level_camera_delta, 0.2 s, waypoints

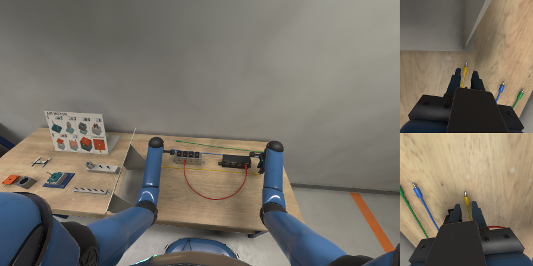R 380 775 419, 0 100 0, -8 0 -100, 27. L -271 772 468, -20 98 10, 8 -8 99, 27. Base. Camera 843, 0 73 69, 100 0 0

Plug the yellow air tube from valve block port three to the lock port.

R492525500500501500500 L509526501500499500500 B500500500
